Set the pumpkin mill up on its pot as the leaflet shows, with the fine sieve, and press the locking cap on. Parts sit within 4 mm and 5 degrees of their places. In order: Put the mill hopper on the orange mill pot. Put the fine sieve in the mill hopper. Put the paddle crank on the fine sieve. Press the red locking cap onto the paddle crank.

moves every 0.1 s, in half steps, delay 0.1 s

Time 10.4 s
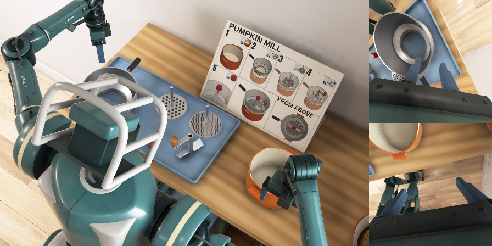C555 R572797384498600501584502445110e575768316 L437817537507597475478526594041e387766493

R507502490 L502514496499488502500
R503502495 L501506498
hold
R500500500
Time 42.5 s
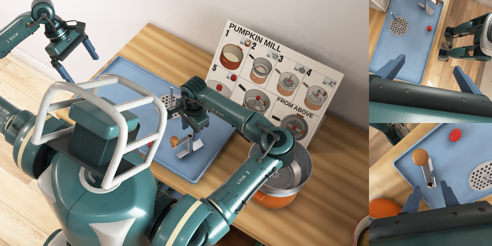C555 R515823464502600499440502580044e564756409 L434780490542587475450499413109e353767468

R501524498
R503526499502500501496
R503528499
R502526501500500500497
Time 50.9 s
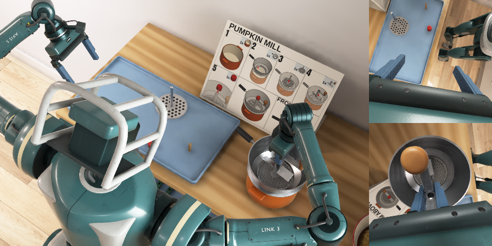C555 R578809433501600502432502427020e586759357 L434780490542587475450499413109e353767468

R500524500
R500520500
R500516500
R500514500
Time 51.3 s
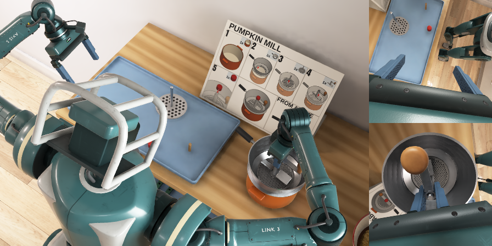C555 R578814433501600502432502427020e586761357 L434780490542587475450499413109e353767468

R500512500
R501508498
R500504500
R500502500
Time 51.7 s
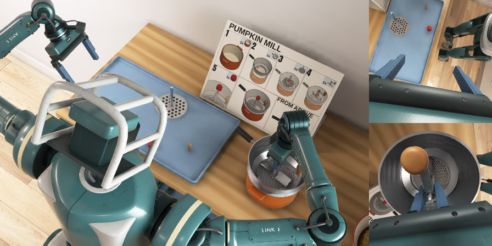C555 R578816433501600502432502427020e586762357 L434780490542587475450499413109e353767468

hold
hold
R500502500502500501526
hold
hold
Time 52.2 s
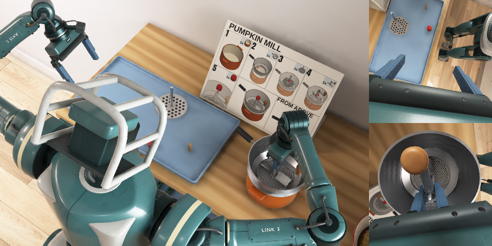C555 R578816433501600502432502427020e586762357 L434780490542587475450499413109e353767468

hold
hold
hold
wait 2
R500494500
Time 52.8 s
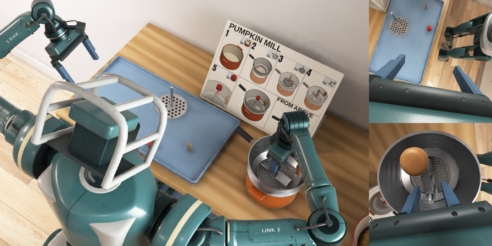C555 R578817433501600502432502427046e586762357 L434780490542587475450499413109e353767468

R503486499
R502470501
R497456501
R487442504
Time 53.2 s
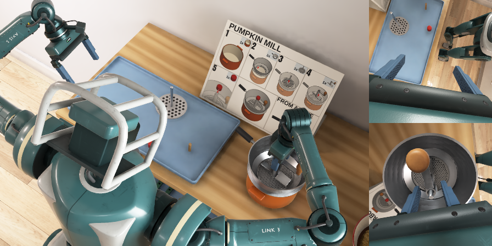C555 R579812433501600503432502427046e586761357 L434780490542587475450499413109e353767468

R471436508498500499500
R446452517
R423476528e492476541
R412492536e490476549
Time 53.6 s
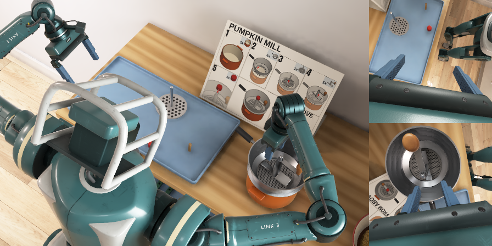C555 R570801436501600502432502427046e585757361 L434780490542587475450499413109e353767468

R411500537
R413504534
R414508532
R415510530
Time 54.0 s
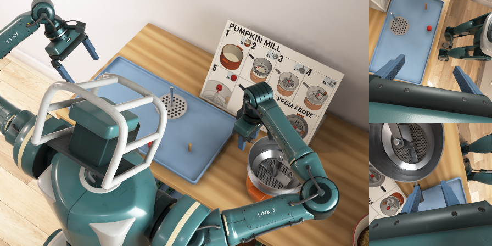C555 R551801444501600502432502427046e583753373 L434780490542587475450499413109e353767468

R415512530
R414510532
R415510535
R413510534e461488567
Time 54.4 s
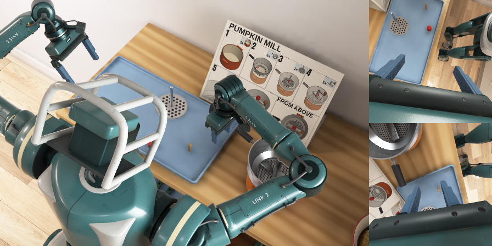C555 R533803451501600502432502427046e578751387 L434780490542587475450499413109e353767468

R413510534
R412510531
R410512530
R413512529
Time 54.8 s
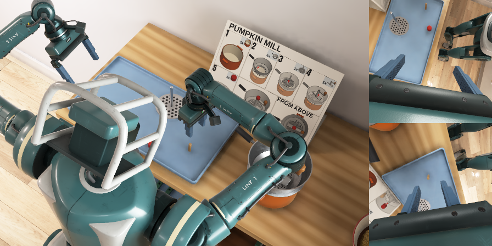C555 R514806458501600501432502427046e569750402 L434780490542587475450499413109e353767468

R413514529
R417524529
R423540528
R435558525
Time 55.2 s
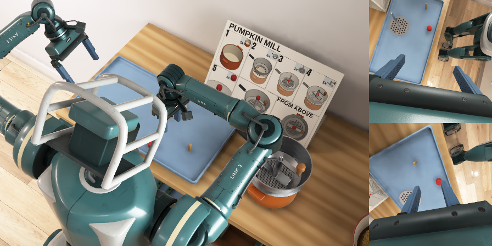C555 R497809464501600501432502427046e556751415 L434780490542587475450499413109e353767468

R449572525
R463578519
R472578510
R482568504
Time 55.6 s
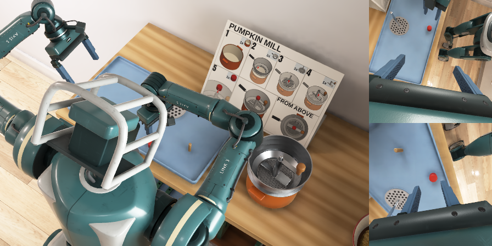C555 R486824469501600501432502427046e546758423 L434780490542587475450499413109e353767468

R490558502
R495546502
R496536500
R497524501
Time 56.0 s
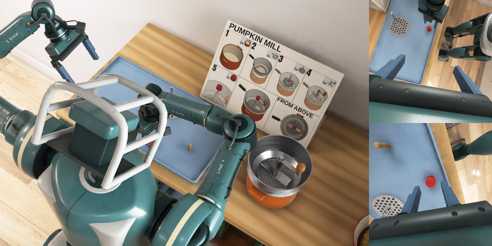C555 R483837469501600501432502427046e543765426 L434780490542587475450499413109e353767468

R498514499
R500506500
hold
hold
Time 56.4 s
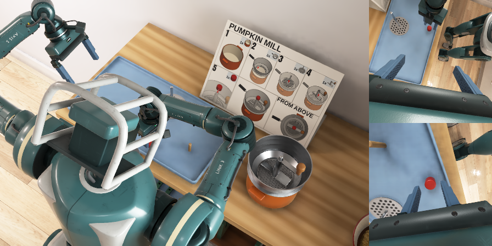C555 R482840469501600502432502427046e543767426 L434780490542587475450499413109e353767468

hold
R500502500
R500506500
R500512500
R499516502500498500496
R499520502
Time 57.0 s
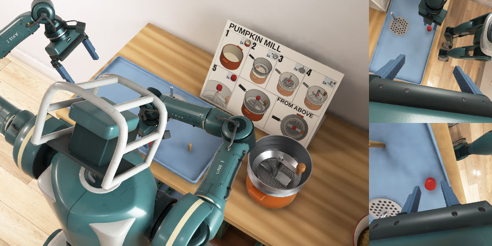C555 R482842469501600502432502427046e543768426 L434780490542587475450499413109e353767468

R500522500500500500495
R501522498e499502502
R500518500
R499512502
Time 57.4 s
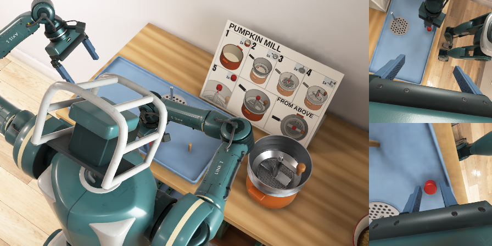C555 R482846469501600502432502427041e542770426 L434780490542587475450499413109e353767468

R500508500
hold
R500502500
R500500500500500500460
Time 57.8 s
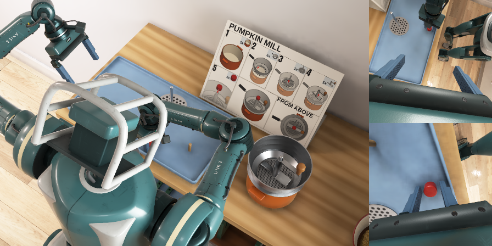C555 R482848470501600502432502427041e541770427 L434780490542587475450499413109e353767468

hold
hold
hold
hold
